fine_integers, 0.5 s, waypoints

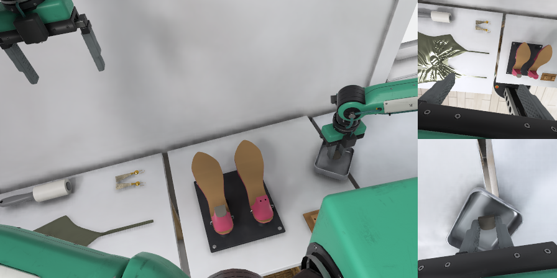R 565 -145 833, 0 0 -100, 8 -100 0, 27. L 518 463 1319, 0 0 -100, 0 -100 0, 110. Camera 30 248 1612, 66 -2 -75, -16 -98 -12
56480,-14539,83330,31380,1221,41,2670,51791,46271,131937,31394,19,-31,11000

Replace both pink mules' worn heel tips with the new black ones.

56414,-14585,83154,31450,1218,-37,4170,51772,46254,131951,31405,19,-16,11000
